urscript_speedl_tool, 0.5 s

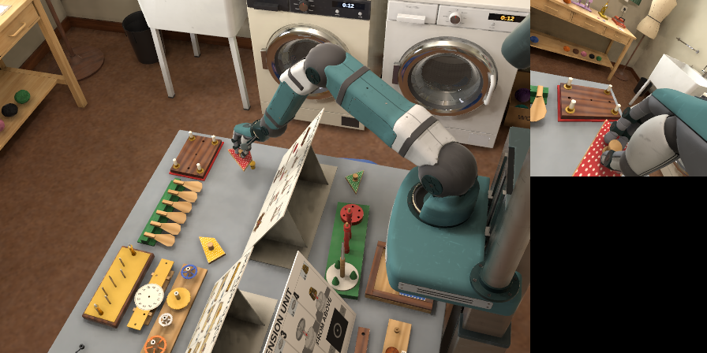R -202 1263 1185, -23 97 -5, -51 -8 86, 8, tips 15 34 124, 24 57 125, 6 58 125. Base. Camera 2218, -8 76 65, 100 10 0

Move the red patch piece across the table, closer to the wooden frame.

speedl(in_tool([-0.086, -0.070, -0.218, -0.02, -0.01, 0.18]), a=5)
rq_move(255)
set_thumb([0.000, 0.000, 0.000])
set_index([0.000, 0.000, 0.000])
set_middle([0.000, 0.000, 0.000])
set_base([0.000, 0.000, 0.000])
